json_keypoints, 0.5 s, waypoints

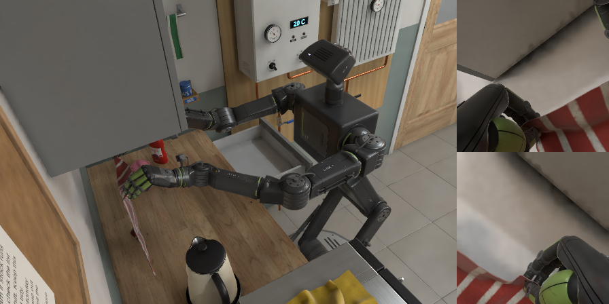R 800 -134 1293, 73 6 -68, 68 6 73, 0, tips 16 45 122, 22 57 125, 4 56 124, -13 52 122, -27 54 109. L 801 42 1280, 93 -3 -36, -36 -1 -93, 0, tips 15 -49 121, 24 -53 126, 5 -53 124, -13 -47 122, -27 -50 109. Base. Camera 798 879 2002, -28 -73 -62, -90 43 -9
{"right": {"points": [712.2, -140.6, 1374.6, 793.2, -134.3, 1285.7, 806.7, -133.1, 1300.4], "thumb": [15.5, 44.7, 121.8], "index": [21.6, 56.8, 124.7], "middle": [3.7, 55.5, 123.8], "ring": [-12.6, 52.3, 121.7], "little": [-27.4, 54.1, 109.4]}, "left": {"points": [689.2, 44.7, 1323.2, 797.3, 41.4, 1270.3, 804.6, 41.7, 1288.9], "thumb": [15.4, -48.8, 121.0], "index": [24.2, -53.4, 125.7], "middle": [4.5, -53.0, 124.0], "ring": [-12.6, -47.4, 121.8], "little": [-27.2, -49.5, 109.4]}, "base": [0.0, 0.0, 0.000]}

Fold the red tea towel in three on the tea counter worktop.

{"right": {"points": [721.1, -140.6, 1370.5, 802.1, -134.2, 1281.7, 815.6, -132.9, 1296.4], "thumb": [17.2, 56.3, 116.8], "index": [20.4, 48.0, 121.1], "middle": [3.9, 52.9, 122.6], "ring": [-12.6, 53.1, 121.7], "little": [-27.5, 54.9, 109.4]}, "left": {"points": [697.5, 43.6, 1325.5, 806.4, 41.9, 1274.3, 813.4, 41.5, 1293.0], "thumb": [18.5, -67.9, 110.9], "index": [19.7, -36.3, 118.5], "middle": [4.6, -46.8, 121.0], "ring": [-12.6, -48.3, 121.8], "little": [-27.1, -49.5, 109.4]}, "base": [0.0, 0.0, -0.001]}
